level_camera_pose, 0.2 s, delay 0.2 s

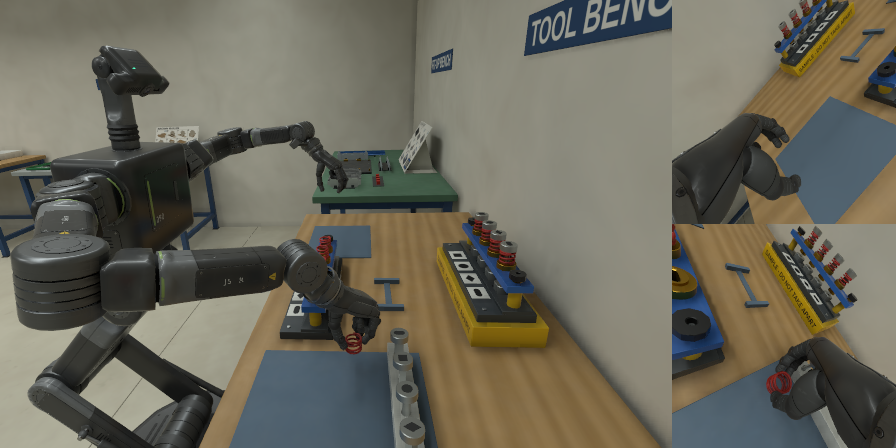R 16 456 590, 0 100 0, 87 0 50, 26, tips 15 25 124, 24 66 125, 7 67 125, -10 41 58, -21 41 53. L -32 338 1277, 0 100 0, -93 0 37, 50, tips 15 -14 124, 24 -80 125, 6 -80 125, -10 -40 66, -21 -39 60. Base. Camera 1359, -1 35 94, 100 4 0
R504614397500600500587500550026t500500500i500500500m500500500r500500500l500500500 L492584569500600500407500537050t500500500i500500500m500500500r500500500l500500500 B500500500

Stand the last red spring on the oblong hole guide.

R504601397500600500587500550012t501513497i499492498m500493498r499503498l500501498 L492584569501600500407501537050
